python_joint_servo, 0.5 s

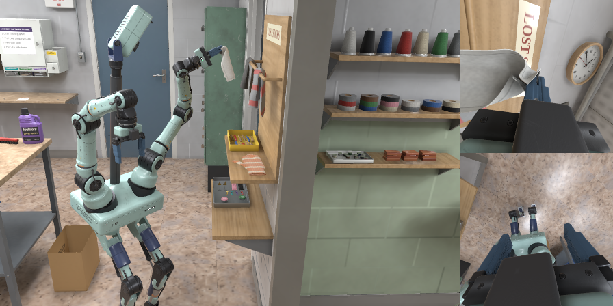R joints -89 14 -79 61 -8 110 7, 285 -174 1183, 0 0 -100, 0 -100 0, 94. L joints -74 -34 -2 85 37 -74 -49, 166 452 1542, 57 67 47, -33 -34 88, 2. Torso joints 244. Camera 1430 -900 1712, -61 70 -36, 74 67 3
right.servo_j([-1.561, 0.250, -1.383, 1.066, -0.135, 1.918, 0.114])
right.gripper.move(0.094)
left.servo_j([-1.295, -0.602, -0.043, 1.482, 0.641, -1.286, -0.862])
left.gripper.move(0.002)
torso.move(0.244)

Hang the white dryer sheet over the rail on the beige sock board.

left.servo_j([-1.507, -0.380, -0.517, 0.779, 0.564, -0.658, -0.753])
left.gripper.move(0.000)
